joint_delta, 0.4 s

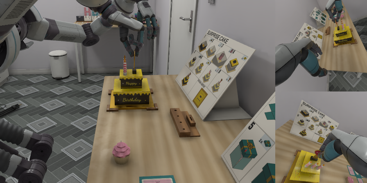R joints -13 143 67 134 73 -85 113, 615 -70 993, 11 -1 -99, 95 -29 11, 0, tips 22 48 152, 25 65 155, 9 55 78. L joints 99 49 -31 104 94 -95 -21, 716 240 1004, 0 0 -100, -37 93 0, 68, tips 22 -14 153, 30 -102 155, 6 -102 154. Torso joints 272. Base. Camera 487 -1012 1239, 14 91 -40, 99 -15 0

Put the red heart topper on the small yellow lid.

R497502496503494501507500t504514495i502487495m500499501 L500500500500500500500501t500500500i500500500m500500500 B500500500
